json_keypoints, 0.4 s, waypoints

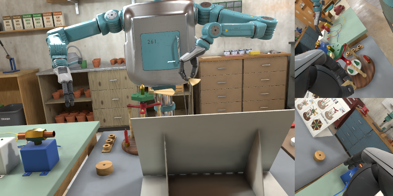R 458 -379 243, 0 0 -100, 93 37 0, 96, tips 15 -12 123, 21 106 124, 4 106 125. L 314 115 276, 0 -1 -100, -29 96 -1, 8, tips 15 -35 124, 21 -57 126, 4 -59 125. Base. Camera 1400 2 469, -97 -7 -25, -5 100 -8
{"right": {"points": [457.9, -379.7, 362.9, 404.2, -400.5, 242.7, 512.0, -357.8, 243.0], "thumb": [15.0, -12.2, 122.7], "index": [21.5, 105.5, 124.3], "middle": [4.1, 106.2, 125.4]}, "left": {"points": [314.3, 116.5, 395.6, 309.8, 128.5, 275.5, 317.8, 102.0, 275.7], "thumb": [14.8, -35.3, 123.9], "index": [21.0, -57.2, 126.0], "middle": [3.9, -58.8, 125.1]}, "base": [0.0, 0.0, 0.000]}

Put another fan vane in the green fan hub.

{"right": {"points": [457.7, -379.8, 362.8, 404.1, -400.6, 242.6, 511.9, -357.9, 243.1], "thumb": [15.1, -12.3, 122.7], "index": [21.4, 105.6, 124.6], "middle": [4.1, 106.4, 125.3]}, "left": {"points": [386.9, -9.9, 418.0, 382.1, -3.5, 297.9, 390.9, -21.4, 298.2], "thumb": [16.2, -45.2, 120.7], "index": [20.4, -49.3, 123.0], "middle": [4.3, -56.5, 124.0]}}
